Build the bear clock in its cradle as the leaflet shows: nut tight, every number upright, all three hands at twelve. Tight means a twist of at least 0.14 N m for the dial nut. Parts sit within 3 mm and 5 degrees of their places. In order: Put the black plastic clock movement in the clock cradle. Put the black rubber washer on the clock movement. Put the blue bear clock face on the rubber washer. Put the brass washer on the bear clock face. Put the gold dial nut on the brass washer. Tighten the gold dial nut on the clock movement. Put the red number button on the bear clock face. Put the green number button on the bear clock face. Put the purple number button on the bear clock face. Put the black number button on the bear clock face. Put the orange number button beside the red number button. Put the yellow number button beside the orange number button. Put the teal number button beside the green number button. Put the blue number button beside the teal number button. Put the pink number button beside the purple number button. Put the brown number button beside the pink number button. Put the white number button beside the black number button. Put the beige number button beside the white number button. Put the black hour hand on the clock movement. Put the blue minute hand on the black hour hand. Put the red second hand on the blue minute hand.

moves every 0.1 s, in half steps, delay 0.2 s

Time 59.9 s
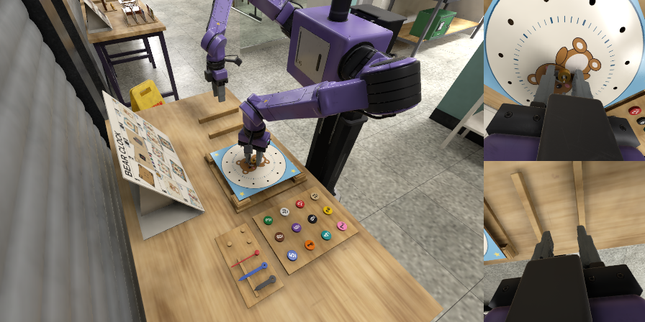C546 R473630467500600498454502589040e493540541 L507650394501600500595499469030e566554351

L500500500499364498500
L500500500499364498500e487462527
L499498498499366498500
L502498499500366500500e488458535
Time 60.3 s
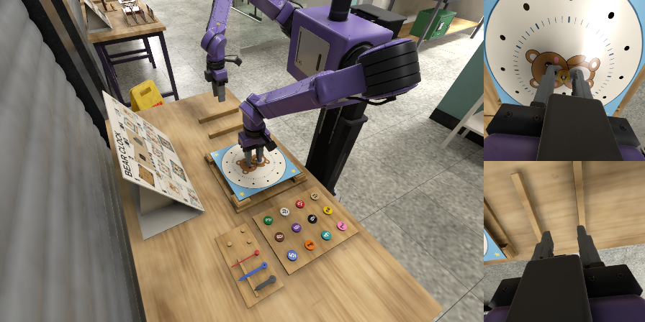C546 R473630467500600498454502589040e493540541 L507650395502600500588498547030e564548355

L502500499498364501500e484456540
L502500499497364500500
L500500500499364498500e481456548
L500498500500364500500
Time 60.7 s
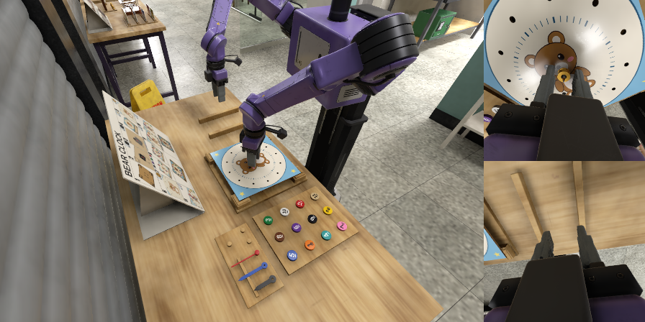C546 R473630467500600498454502589040e493540541 L507650395501600501527499596030e561541361

L500500500500364500500
L500500500500366500500e479460561
L500500500500366500500
L500500500500366500500e480468562
